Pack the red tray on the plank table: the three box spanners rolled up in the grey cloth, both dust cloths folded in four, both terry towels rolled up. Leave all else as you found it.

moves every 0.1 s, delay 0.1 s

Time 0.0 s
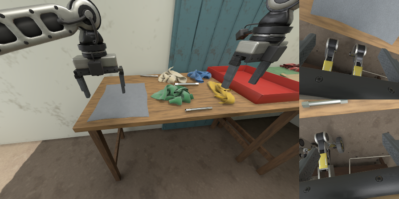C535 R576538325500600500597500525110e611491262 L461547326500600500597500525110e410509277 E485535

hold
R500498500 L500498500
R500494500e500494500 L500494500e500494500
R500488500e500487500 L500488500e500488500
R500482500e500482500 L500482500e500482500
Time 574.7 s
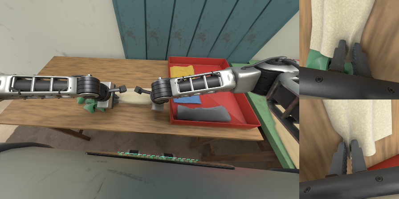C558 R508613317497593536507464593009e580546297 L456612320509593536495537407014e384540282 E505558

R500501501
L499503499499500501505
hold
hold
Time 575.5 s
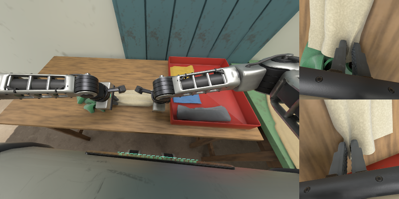C558 R509611313497596529507472596009e581545296 L456611315510595528495529404011e384539281 E505558

R505490484490500500500 L500490484489500501504
R504490487489500500500 L500490487489500501500
R503491491489500500500 L499491491489501501500
R502491495490500500500 L498492495490500501500
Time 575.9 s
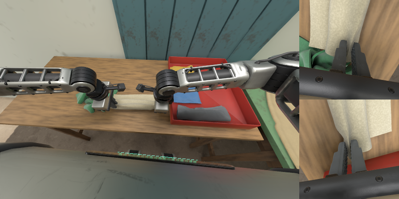C558 R510606306495599514507486599009e584543296 L457607309510599513495514401010e384537282 E505558

R502494500492500500500 L498494500492500502500
R502497504493500500500 L498496504493500502500
R503500513490500499500 L498499513490500502500
R503501520486500499500 L499501520486500502500
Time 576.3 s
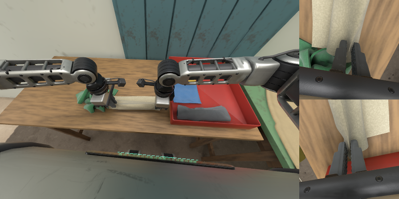C558 R510604306494600502507498600008e584542296 L457605309509600501494502400010e385536284 E505558

R503502524484500500500 L499502524484501502500
R504502524483499501500 L499502524484501502500
R503503522483499501500 L500502522483501502500e523500523
R503504520484500500504 L500503521483501502504
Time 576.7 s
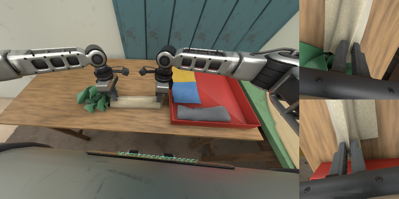C558 R510605315493598482506519598008e580543297 L457605317508598481493482402010e392537292 E505558

R503505518484500500500 L499503519484501502500
R503505516483499500500 L499504516484501502500
R503505513483499500500 L499505513484500502500
R503505511484499500500 L498505510483501502500
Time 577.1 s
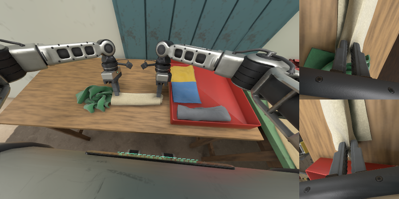C558 R511606322492591458505542591008e570545300 L458606325506590458492458409009e403539301 E505558

R502506508484499500500 L498506507483501501500
R502506504485500500500 L498505505485501501500
R502504501490500500500 L498503502491501501504
hold
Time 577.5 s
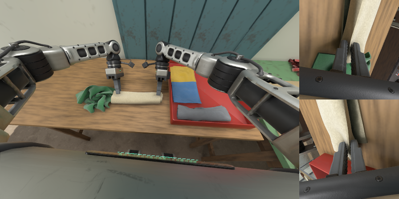C558 R511608325490577437503563577008e554548300 L458608328505577436492437423009e416543306 E505558

L498501500
L498501500500500501500
hold
hold
R500500500500500500500 L500500500500500500500
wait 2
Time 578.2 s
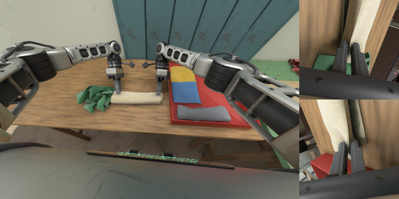C558 R511608326490576436503564576008e552548300 L458609328505576435492436424009e418544307 E505558

hold
R500500500500500500500 L500500500
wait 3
R500500500500500500514 L500500500500500500514
hold
hold
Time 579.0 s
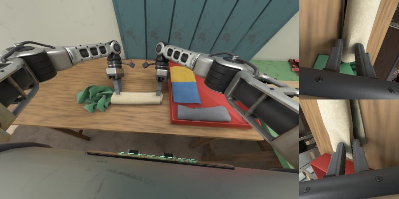C558 R511608326490577436503564577022e552548300 L458609328505576435492436424023e418544307 E505558

L500500500500500500497
hold
hold
hold
R501497502503500498500 L499497502504501501500
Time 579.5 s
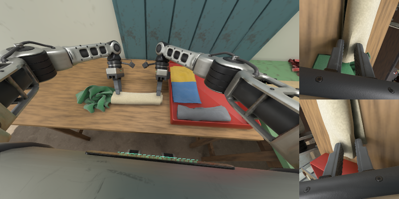C558 R511608326490576436503564577022e552548300 L458609328505576435492436424020e418544307 E505558

R502493505509500497503 L498493505509501502505
R503489507514500498500 L498489507514500502500
R502487507516500499512 L500486507516500501509
R499485505515500499500 L496483507516500500500
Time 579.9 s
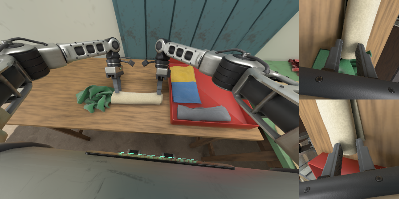C558 R511606327492584446505555584025e559546301 L458606330502583445493445417025e413541306 E505558

R494485501512500499509 L488480507514500500505
R489487498510500498500 L480480506512500500500
R486491496509500498510 L476483506511500501504
R484494496509500499500 L473487506510500501500
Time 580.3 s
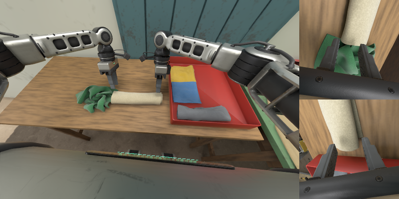C558 R509600328494593463506538592044e566541301 L453598333502593464493464407034e403535301 E505558

R483496496509500499510 L471489506510500501504e476487482
R482498495509500499500e496493502 L470492506511500501500
R482499495509500498510 L470493506511500501504
R482499496509500498500 L470494505511500501500
